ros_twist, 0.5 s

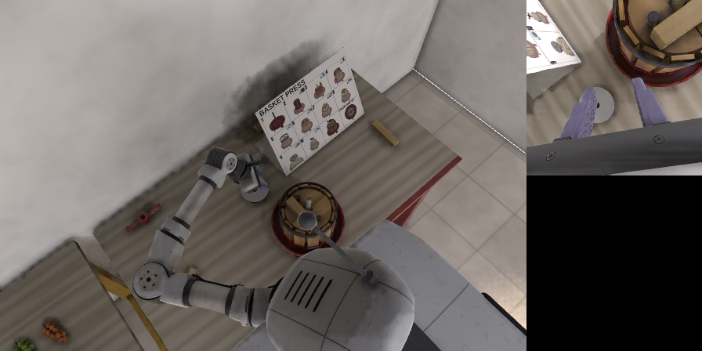R 636 -197 953, -19 -43 -88, -92 40 0, 44. Base. Camera 143 94 2147, 38 -23 -90, -63 -77 -8

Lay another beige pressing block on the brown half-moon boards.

twist: {linear: {x: 0.000, y: 0.000, z: 0.000}, angular: {x: 0.00, y: 0.00, z: 0.00}}
gripper: {position: 0.044}
cmd_vel: {linear: {x: 0.047, y: -0.096}, angular: {z: 0.000}}
